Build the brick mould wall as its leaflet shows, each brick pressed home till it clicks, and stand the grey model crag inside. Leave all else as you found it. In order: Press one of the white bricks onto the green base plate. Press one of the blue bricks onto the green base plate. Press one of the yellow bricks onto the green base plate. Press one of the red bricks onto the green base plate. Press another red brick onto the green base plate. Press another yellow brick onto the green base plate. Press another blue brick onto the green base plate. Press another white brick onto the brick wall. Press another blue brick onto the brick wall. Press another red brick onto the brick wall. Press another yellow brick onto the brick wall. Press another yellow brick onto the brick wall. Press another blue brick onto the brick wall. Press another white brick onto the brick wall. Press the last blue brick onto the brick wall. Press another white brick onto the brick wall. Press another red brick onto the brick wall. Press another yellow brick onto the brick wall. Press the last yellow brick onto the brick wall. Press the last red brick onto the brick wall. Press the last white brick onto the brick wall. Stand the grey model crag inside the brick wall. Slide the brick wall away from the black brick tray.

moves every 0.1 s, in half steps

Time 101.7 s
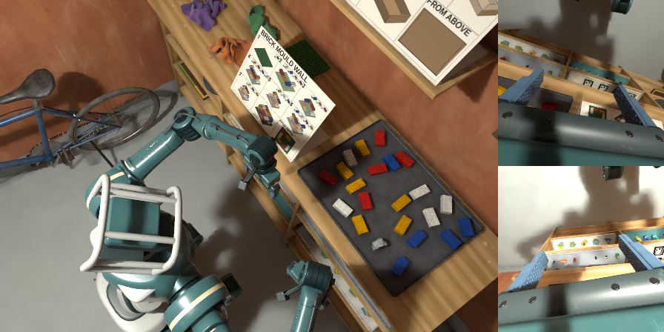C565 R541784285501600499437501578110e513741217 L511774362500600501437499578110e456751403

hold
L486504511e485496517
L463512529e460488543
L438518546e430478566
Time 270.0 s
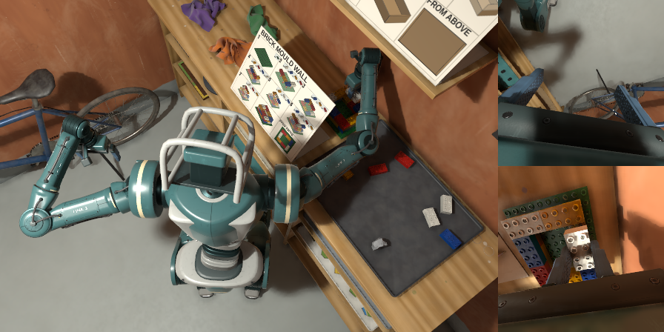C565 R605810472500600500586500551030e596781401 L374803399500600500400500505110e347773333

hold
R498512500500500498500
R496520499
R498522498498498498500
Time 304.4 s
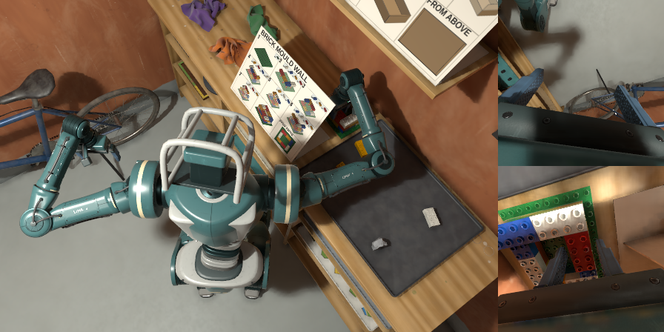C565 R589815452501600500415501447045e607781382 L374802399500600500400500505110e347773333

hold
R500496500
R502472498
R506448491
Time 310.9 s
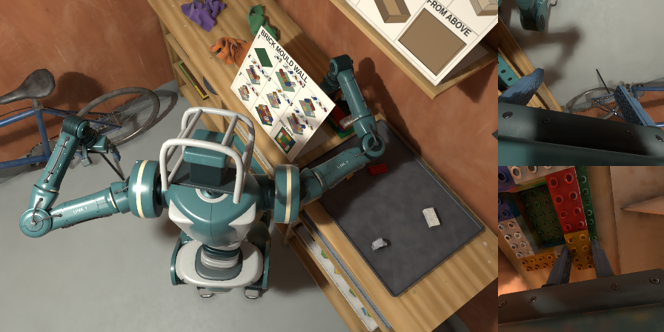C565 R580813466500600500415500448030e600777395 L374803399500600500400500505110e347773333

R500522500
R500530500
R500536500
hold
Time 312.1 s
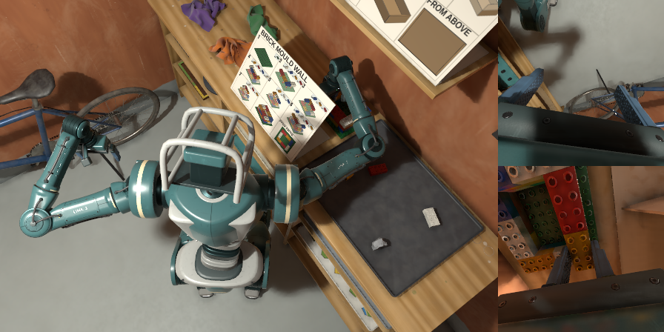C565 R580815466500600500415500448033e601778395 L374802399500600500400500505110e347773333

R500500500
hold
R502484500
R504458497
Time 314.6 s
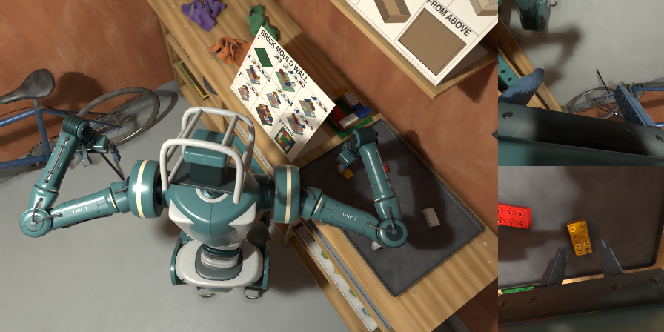C565 R591814396500600500418500443045e605773323 L374803399500600500400500505110e347773333

R500510500
R500524500
R502536500
R502542500
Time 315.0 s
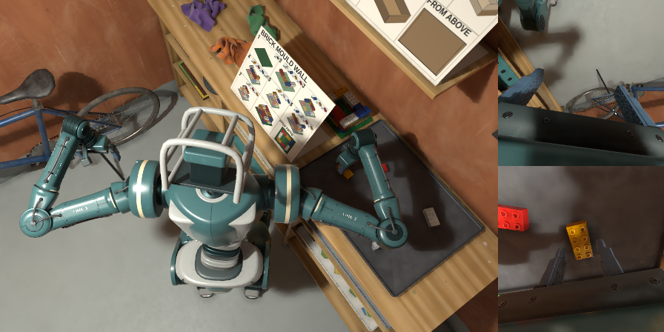C565 R592818396500600500418500443045e605772322 L374803399500600500400500505110e347773333

R500538500
R500528500
R500516500
hold
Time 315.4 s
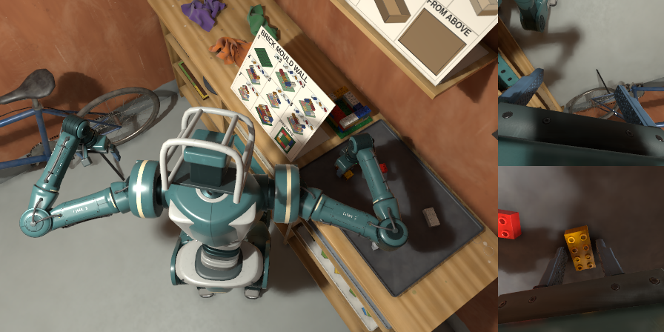C565 R592824396500600499418500442045e604772322 L374803399500600500400500505110e347773333

hold
R500500500502502500477
hold
R500500500500500500500
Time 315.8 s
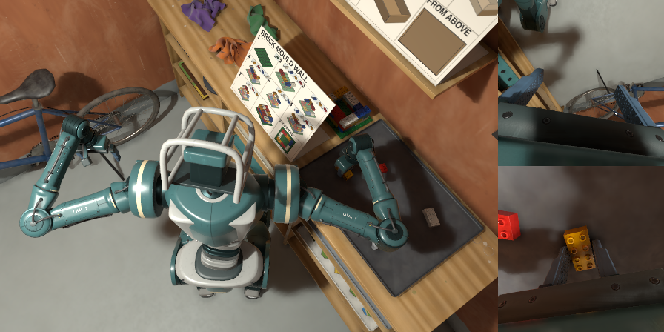C565 R592825396500600500418500443031e604772321 L374803399500600500400500505110e347773333

hold
R500494500
R501466504e504508507
R503438514e510510518
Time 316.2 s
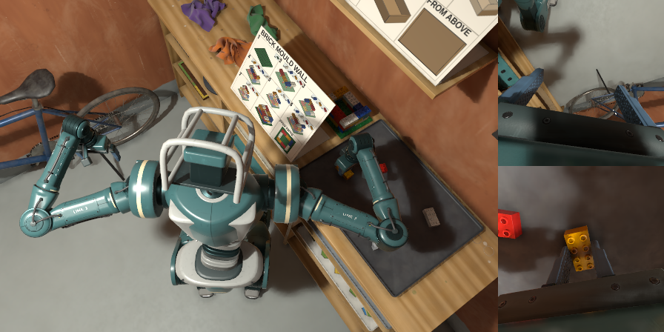C565 R592822396500600500418500443030e604772322 L374803399500600500400500505110e347773333

R511432543e523508554
R519440574498502500500
R525454595
R527466601500502498500
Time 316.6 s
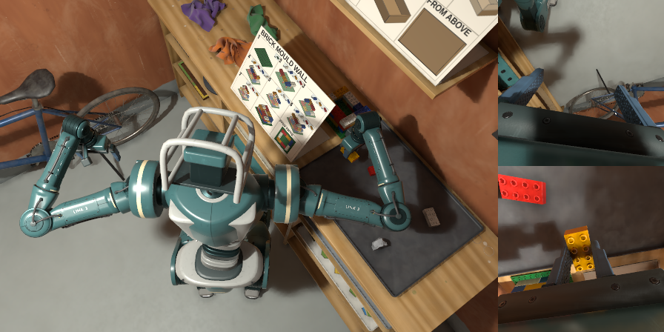C565 R595809410499600499417499444030e610773338 L374803399500600500400500505110e347773333

R527474601502504498500
R527476605
R530482606
R530488606502502498500
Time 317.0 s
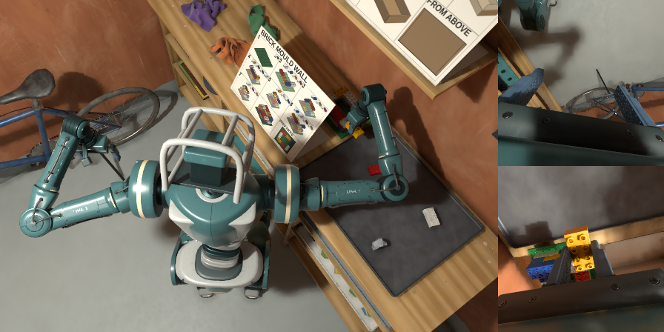C565 R600804431499600499416499445030e612774361 L374803399500600500400500505110e347773333

R530492608502504498500
R530494606e476494601 Le502500500
R529498602502502498500
R527502594
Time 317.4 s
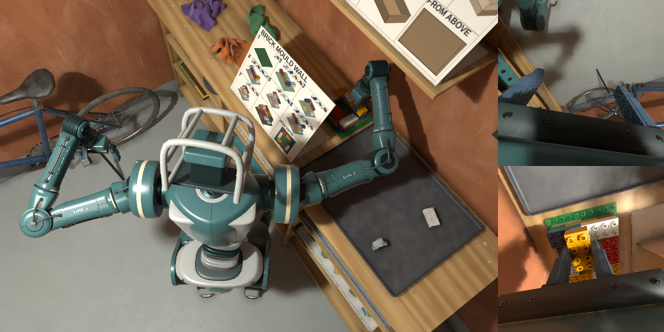C565 R606802453499600499415499447030e606774383 L374803399500600500400500505110e347773333

R521514571502502498500
R515520546
R509516525
R504508511
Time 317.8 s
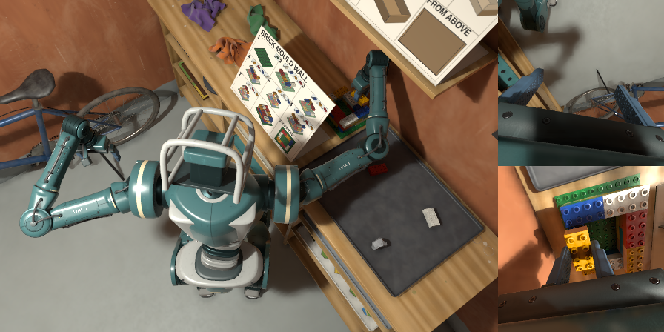C565 R609805464499600499415499448030e602774393 L374803399500600500400500505110e347773333

R503504504502500498500
hold
hold
hold
R498510498500500502500
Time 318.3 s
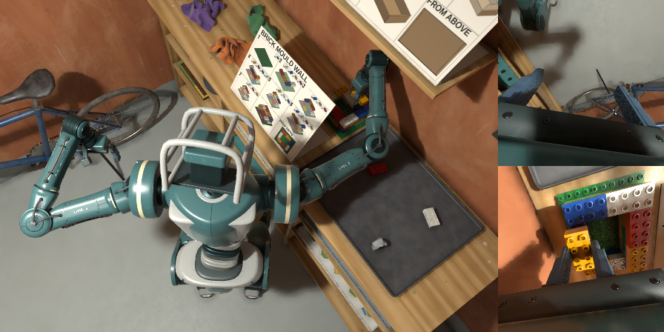C565 R609806465500600500415500448030e602774393 L374803399500600500400500505110e347773333

R498522498
R500530500
R500528500
R500522498
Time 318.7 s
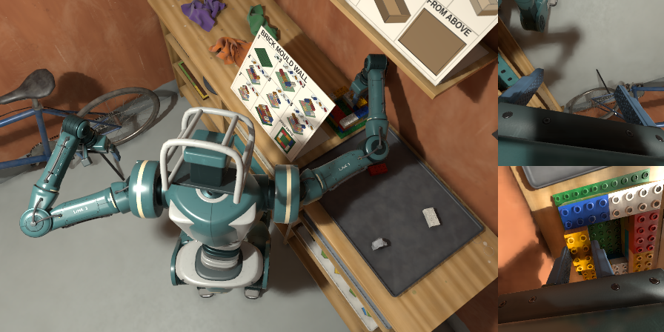C565 R609811465499600500415500448030e602776392 L374803399500600500400500505110e347773333

R502516498
R500510500
R500508500
R500506500
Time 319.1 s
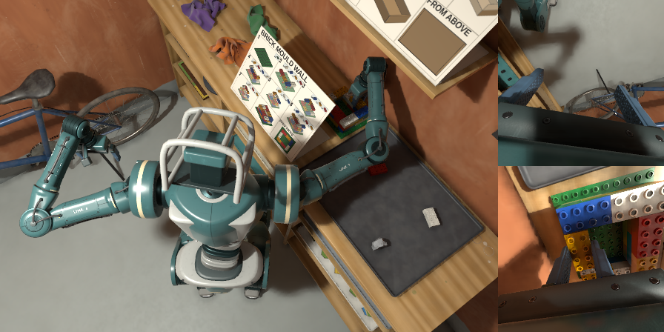C565 R609813465499600500415500448030e603777392 L374803399500600500400500505110e347773333

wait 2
R500512500
R500522500
R500530500
R500536500
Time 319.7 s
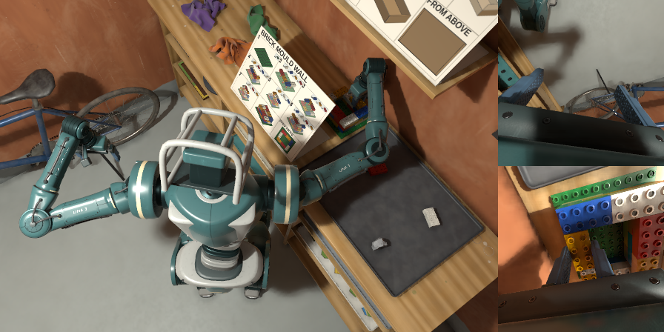C565 R609814465500600502415501448030e603777391 L373803398500600500400500505110e347773333

hold
hold
R500516498
R500504498
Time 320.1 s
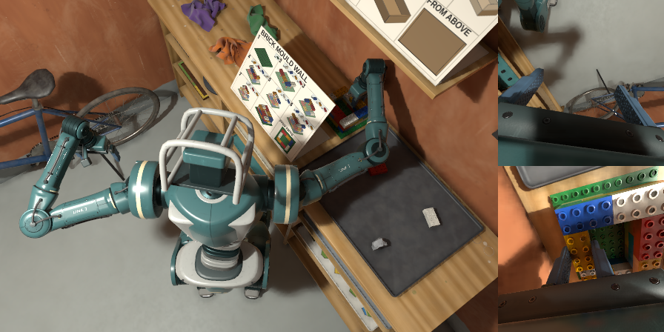C565 R609815465500600502415501448030e603777391 L373803398500600500400500505110e347773333

R500502498
R500500500
hold
hold
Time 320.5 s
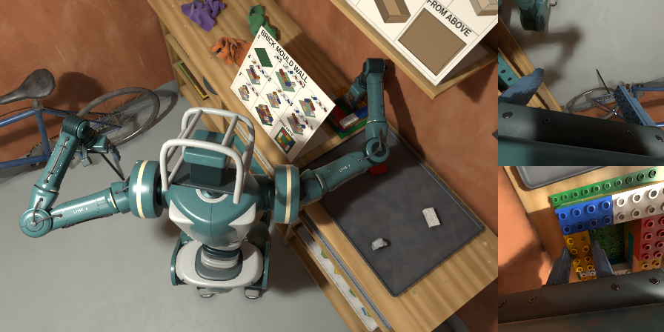C565 R609815465500600501415500448030e603777391 L374803399500600500400500505110e347773333

R500500500498500500515
hold
hold
hold
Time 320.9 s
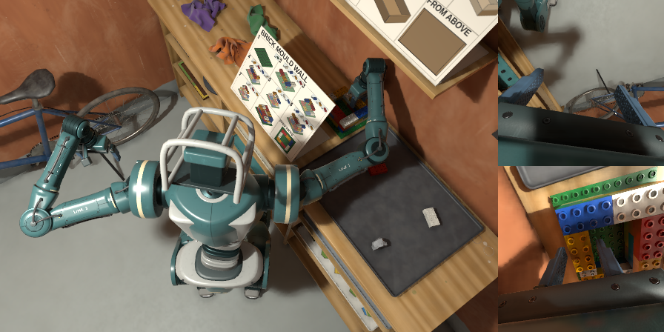C565 R609815465500600500415500448045e603777392 L374802399500600500400500505110e347773333

R500496498
R501472496
R502448489500498500500
R508448460500480500500
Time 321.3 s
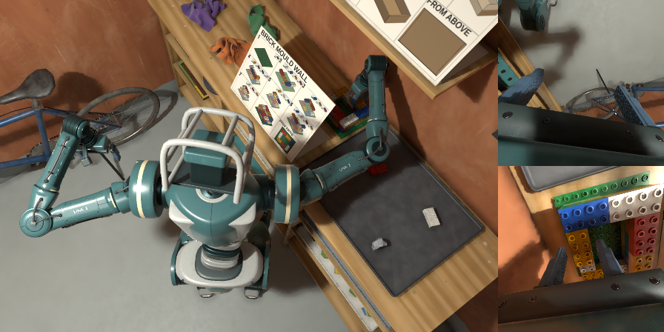C565 R609809464499600500415500447045e603776392 L374802399500600500400500505110e347773333

R513466426500458500500
R519486404500448500500e535494411
R518500398500444500500e533496399
R518508398500444500500e524498397
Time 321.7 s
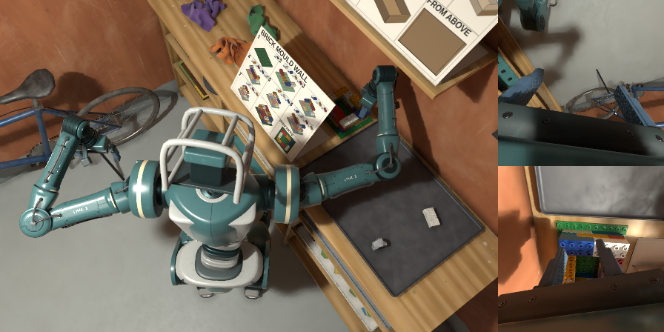C565 R613805446500600500438500421045e609774374 L374802399500600500400500505110e347773333

R520512398498444500500
R520512398498444500500
R518514400500444500500
R518514400500444500500
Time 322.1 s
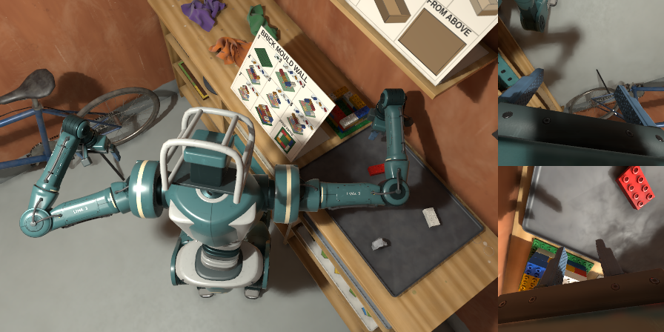C565 R617807424500600500475500403045e612774352 L374803399500600500400500505110e347773333

R520516398500444500500
R519516404500446500500
R518518411498452500500
R514524430500466500500
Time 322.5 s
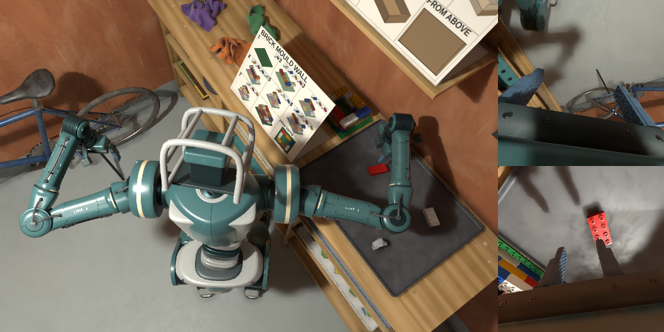C565 R621811404500600500513500401045e608772331 L374802399500600500400500505110e347773333

R508526451500480500500
R503516477500490500500
hold
R500500500
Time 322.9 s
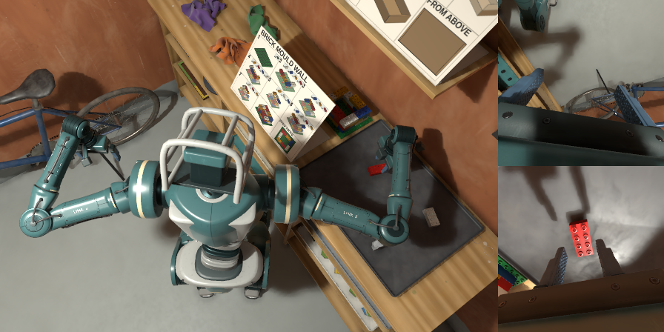C565 R622814397500600500523500403045e606772325 L374803399500600500400500505110e347773333

R500500500
R500502500
R500512498500502500500
R499526496500504500500
R499538496e499508496
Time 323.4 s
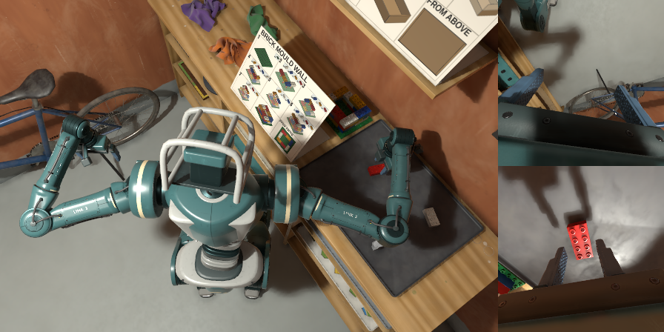C565 R622818397500600500522500402045e605772324 L374803399500600500400500505110e347773333

R500542498 Le500500500
R500534500e500504500
R500522500e500496502
R500510500 Le498506502
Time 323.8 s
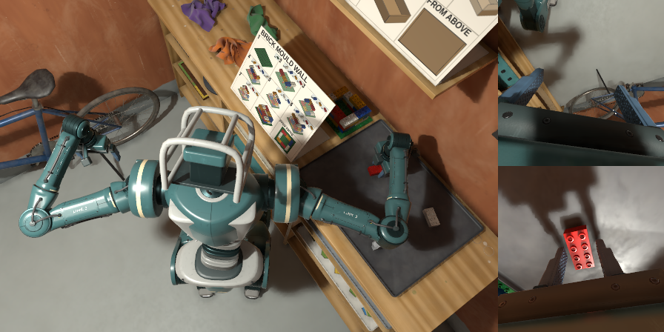C565 R622824397500600500521500402045e605773323 L374802399500600500400500505110e347772333

hold
hold
R500498500500500500477
hold
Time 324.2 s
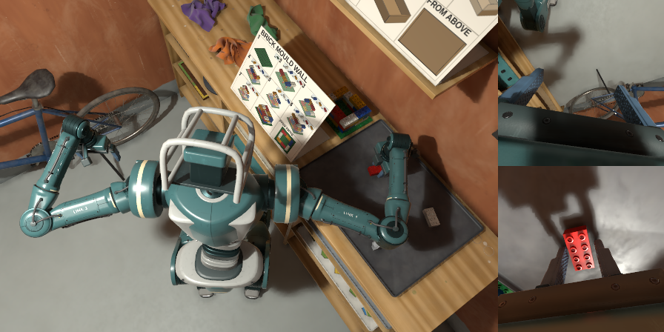C565 R622825397500600500522500402037e605773323 L374802399500600500400500505110e347773333

hold
hold
hold
hold
R500494500
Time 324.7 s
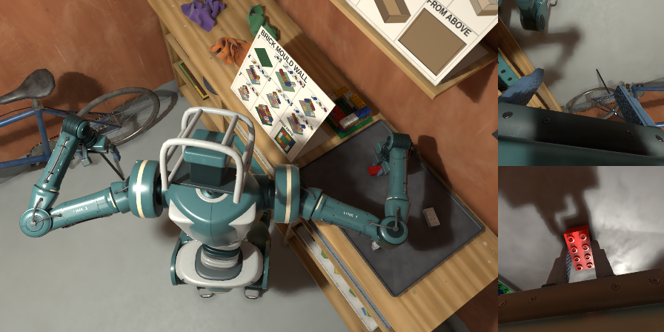C565 R622824397500600500522500402030e605773323 L374803399500600500400500505110e347773333

R498470502
R498444511500504500500
R492440532498516500500
R485448556498528500500
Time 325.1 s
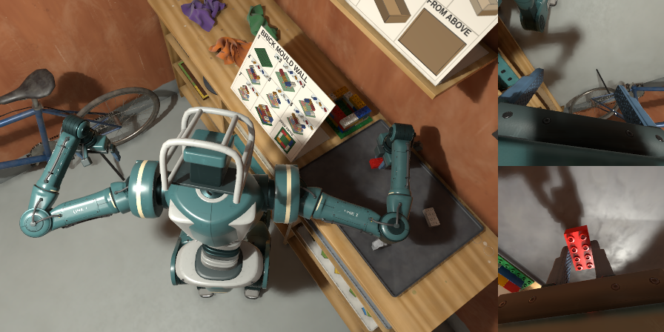C565 R621814401500600500514500401030e607773327 L374803399500600500400500505110e347773333

R480464573498534500500
R479474578500536500500
R480480580500536500500
R480480582500536500500
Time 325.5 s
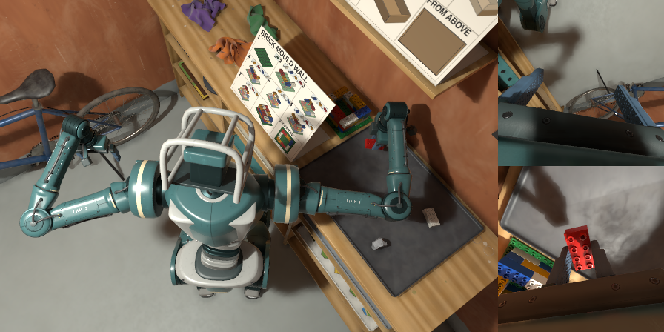C565 R617808418500600500487500401030e611773343 L374802399500600500400500505110e347773333

R478482584500536500500
R478484582500536500500
R478486584502536500500
R480486582502536500500
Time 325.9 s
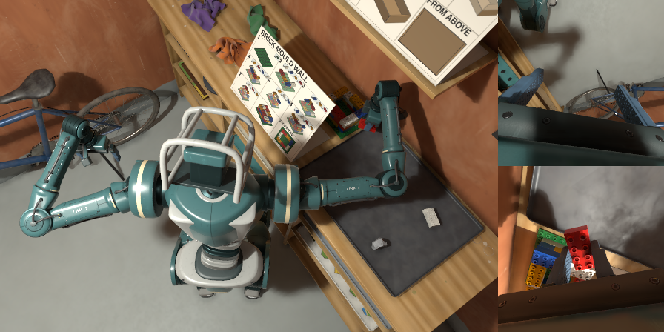C565 R612805436500600500462500408030e611774362 L374803399500600500400500505110e347773333

R480488582500536500500
R478490584500536500500
R478494584500536500500
R480494582502536500500
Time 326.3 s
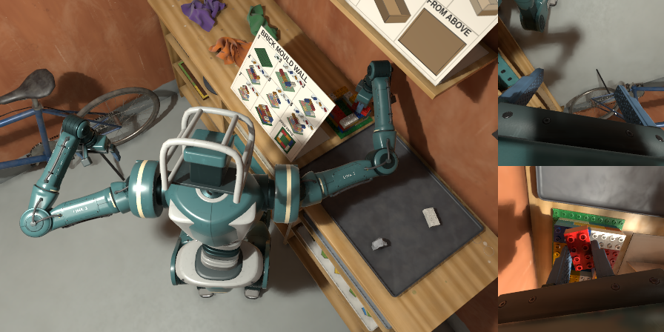C565 R608803451499600499441499419030e607775381 L374803399500600500400500505110e347773333

R480496582502536500500e467490576
R478496584502536498500e460486575
R478500584500534498500e452486577
R481504579500532500500
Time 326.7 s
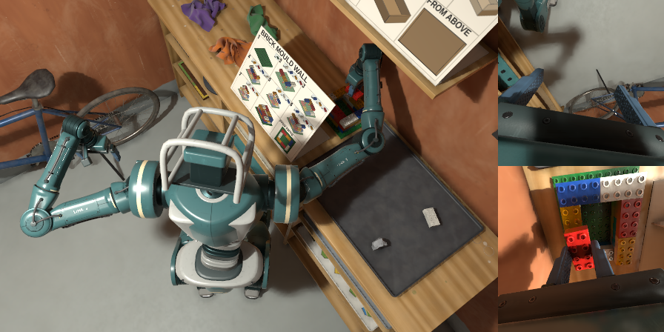C565 R602802471500600499420499440030e599772398 L374803399500600500400500505110e347774333

R486512560502524500500
R492520540502514498500
R496518521
R498510511500502500500
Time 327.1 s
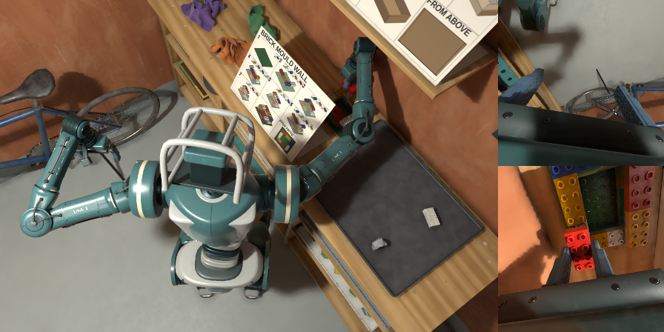C565 R600805478500600500415500448030e592772407 L374803399500600500400500505110e347774334

hold
hold
hold
R498512498
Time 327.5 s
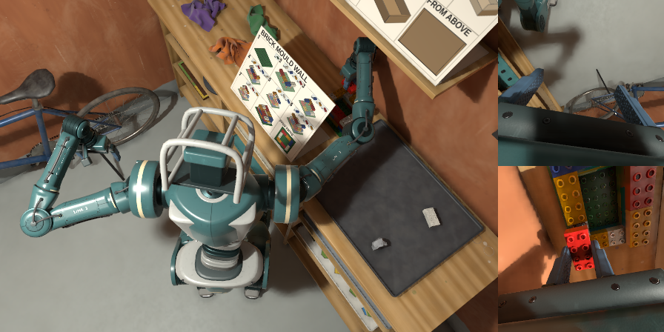C565 R601806479500600500415500448030e592772407 L374803399500600500400500505110e347774334

R496522499500498498500
R498528498
R500526500
R502522500
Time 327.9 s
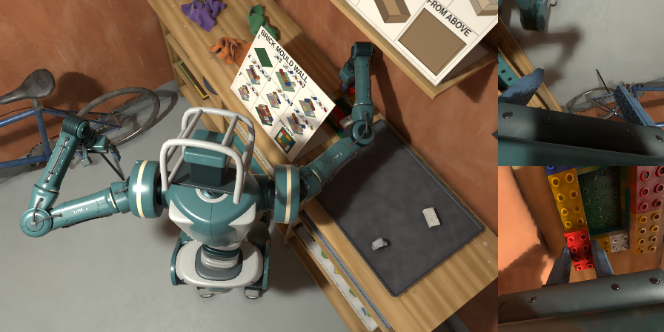C565 R600811479501600499415501447030e593775406 L374803399500600500400500505110e347774334

R500516500
R500510498
R500508498
R500506500
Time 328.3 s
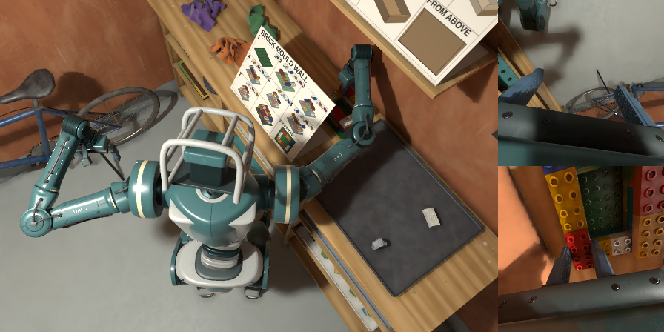C565 R600813478501600500415501447030e593776405 L374803399500600500400500505110e347774334

hold
R500504500500500500500
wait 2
R500514500
R500522500
R500530500
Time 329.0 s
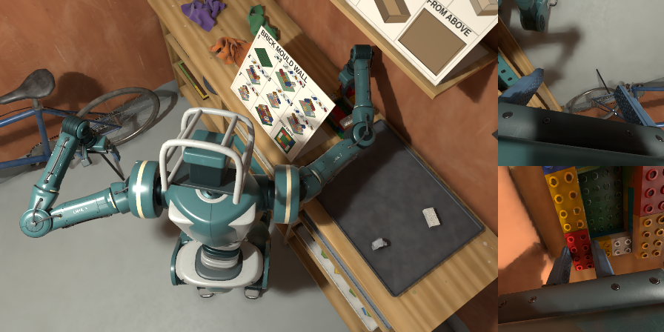C565 R600813478502600501415502447030e593776405 L373803398500600500400500505110e347774334

R500536500
R500532500
R500528500
R500516500
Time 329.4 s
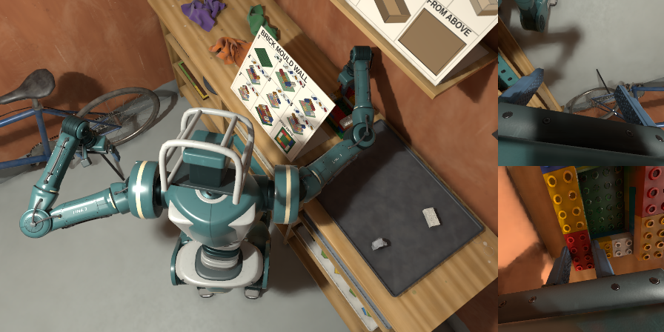C565 R600814478501600501415502447031e594777405 L373803398500600500400500505110e347774333

R500504500
R500502500
hold
hold
